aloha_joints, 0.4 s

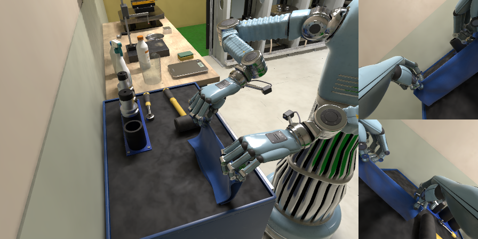R joints 1 81 -7 130 18 -77 83, 473 -430 100, 19 -12 -97, 81 -55 23, 0, tips 16 77 124, 24 93 126, 7 93 127, -11 90 122, -28 93 107. L joints 84 13 -79 67 23 -25 66, 617 -283 103, 25 -27 -93, -63 68 -37, 0, tips 16 -79 126, 26 -94 127, 7 -96 128, -11 -90 123, -28 -93 106. Torso joints 462. Camera 995 -199 579, -66 -41 -63, -48 87 -7
[1.462, 0.221, -1.375, 1.169, 0.394, -0.442, 1.151, 0.00, 0.016, -0.079, 0.126, 0.026, -0.094, 0.127, 0.007, -0.096, 0.128, -0.011, -0.090, 0.123, -0.028, -0.093, 0.106, 0.023, 1.416, -0.119, 2.271, 0.307, -1.337, 1.452, 0.00, 0.016, 0.077, 0.124, 0.024, 0.093, 0.126, 0.007, 0.093, 0.127, -0.011, 0.090, 0.122, -0.028, 0.093, 0.107, 0.462]

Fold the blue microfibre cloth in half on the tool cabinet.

[1.586, 0.321, -1.605, 1.293, 0.807, -0.422, 1.001, 0.00, 0.019, -0.104, 0.114, 0.022, -0.080, 0.122, 0.006, -0.086, 0.124, -0.011, -0.091, 0.123, -0.028, -0.093, 0.106, -0.021, 1.359, -0.174, 2.362, 0.307, -1.406, 1.469, 0.00, 0.018, 0.094, 0.118, 0.022, 0.080, 0.122, 0.006, 0.085, 0.124, -0.011, 0.090, 0.122, -0.028, 0.094, 0.107, 0.462]
